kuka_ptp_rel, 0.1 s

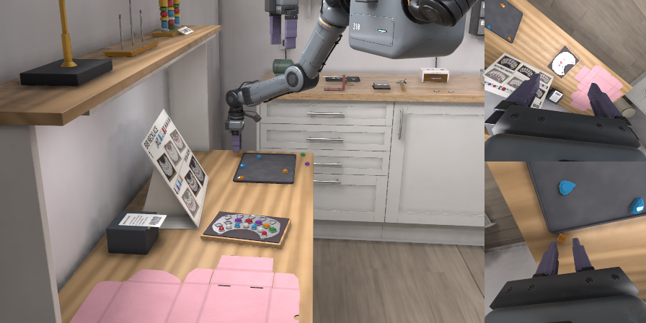R joints 9 26 63 47 -13 -74 -28, 246 -726 38, 0 0 -100, 44 90 0, 30. L joints 134 3 -100 113 -63 37 -155, 315 -57 539, 0 0 -100, 0 100 0, 94. Torso joints 616. Base. Camera 856 1317 709, -28 -90 -32, -95 30 -1

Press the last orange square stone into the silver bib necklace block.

R: PTP_REL {A1 0.12, A2 0.40, A3 -0.07, A4 -0.92, A5 0.10, A6 0.51, A7 -0.16}
